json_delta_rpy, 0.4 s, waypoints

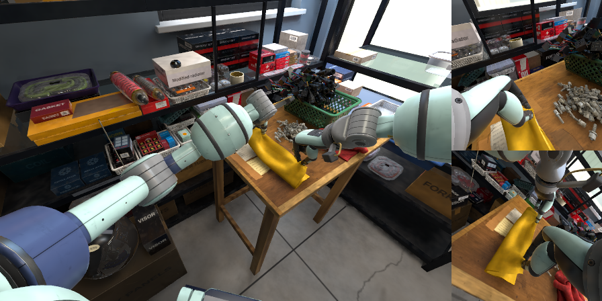R 578 -126 781, 10 -10 -99, 73 69 0, 0, tips 15 41 122, 16 55 124, 7 45 63, -10 43 56. L 708 6 783, 22 -32 -92, -81 -58 1, 0, tips 16 -39 123, 16 -55 124, 7 -45 63, -10 -43 56. Camera 129 17 1205, 72 15 -68, 21 -98 0

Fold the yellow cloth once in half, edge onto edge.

{"right": {"position": {"x": -4.1, "y": 4.4, "z": 4.4}, "rotation": {"roll": -0.1, "pitch": 0.0, "yaw": 0.0}, "thumb": {"thumb_x": 4.0, "thumb_y": 25.0, "thumb_z": -12.1}, "index": {"index_x": 5.0, "index_y": -25.3, "index_z": -12.7}, "middle": {"middle_x": -0.1, "middle_y": -0.2, "middle_z": 0.2}, "ring": {"ring_x": 0.0, "ring_y": -0.1, "ring_z": 0.2}}, "left": {"position": {"x": -4.4, "y": 5.9, "z": 4.1}, "rotation": {"roll": 0.0, "pitch": 0.3, "yaw": 0.0}, "thumb": {"thumb_x": 2.9, "thumb_y": -25.4, "thumb_z": -11.9}, "index": {"index_x": 4.7, "index_y": 23.4, "index_z": -11.8}, "middle": {"middle_x": 0.0, "middle_y": 0.7, "middle_z": 0.7}, "ring": {"ring_x": 0.0, "ring_y": 0.2, "ring_z": 0.2}}}
